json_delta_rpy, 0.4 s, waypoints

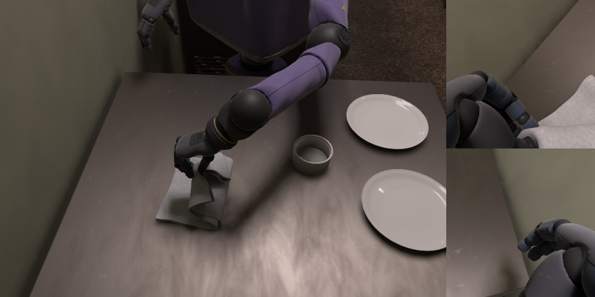R 412 30 1019, 0 2 -100, 100 1 0, 83, tips 17 -11 104, 26 92 107, 7 92 107. L 614 446 992, 17 3 -99, -70 70 -10, 3, tips 17 -22 106, 26 -41 106, 7 -41 106. Camera 853 860 1596, -40 -52 -75, -77 64 -3

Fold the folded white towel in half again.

{"right": {"position": {"x": 0.0, "y": -0.1, "z": -0.1}, "rotation": {"roll": 0.0, "pitch": 0.1, "yaw": 0.0}, "thumb": {"thumb_x": -0.1, "thumb_y": 0.0, "thumb_z": 0.0}, "index": {"index_x": 0.0, "index_y": -0.1, "index_z": 0.0}, "middle": {"middle_x": 0.0, "middle_y": -0.1, "middle_z": 0.0}}, "left": {"position": {"x": 10.4, "y": -17.4, "z": -32.1}, "rotation": {"roll": 1.1, "pitch": -1.3, "yaw": -0.5}, "grip": 0.00, "thumb": {"thumb_x": 3.8, "thumb_y": -34.0, "thumb_z": -14.3}, "index": {"index_x": 0.0, "index_y": 20.0, "index_z": -13.9}, "middle": {"middle_x": 0.0, "middle_y": 12.0, "middle_z": -6.9}}}
